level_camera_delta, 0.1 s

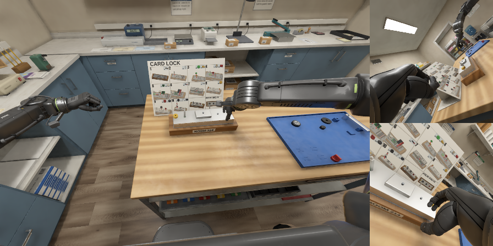R 185 401 409, 0 100 0, 11 0 99, 35, tips 12 16 105, 20 63 105, 5 63 105, -8 34 55, -18 33 50. L -365 381 435, 59 73 34, -67 68 -30, 0, tips 29 -54 85, 17 -35 54, 4 -34 54, -8 -32 49, -19 -32 46. Base. Head -5 48. Camera 552, 0 75 67, 100 0 0

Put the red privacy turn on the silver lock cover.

R563508486500511500501t500500500i500499500m500500500r500500500l500500500 L500500500500500500500t500499500i500500500m500500500r500500501l500501500 B500500500
